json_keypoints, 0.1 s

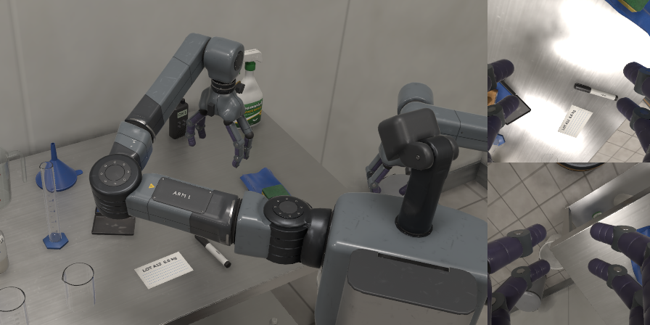R 442 19 210, -1 0 -100, -26 97 0, 45, tips 22 -32 176, 22 32 176, -22 32 175, -22 -32 176. L 469 470 228, 0 1 -100, -34 -94 -1, 116, tips 22 67 176, 22 -68 176, -22 -68 176, -22 68 176. Camera -986 135 1332, 78 14 -61, 23 -97 7
{"right": {"points": [443.0, 18.9, 330.1, 450.6, -12.6, 210.0, 433.5, 50.5, 210.2], "thumb": [22.0, -32.3, 175.9], "index": [22.1, 32.3, 175.7], "middle": [-22.1, 31.7, 175.5], "ring": [-22.1, -32.1, 175.8]}, "left": {"points": [468.8, 468.5, 348.3, 445.5, 405.8, 227.8, 492.2, 533.3, 228.8], "thumb": [22.1, 67.4, 176.3], "index": [22.1, -67.6, 175.7], "middle": [-22.1, -67.9, 175.9], "ring": [-22.1, 67.6, 176.2]}}

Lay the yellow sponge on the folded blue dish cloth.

{"done": true}
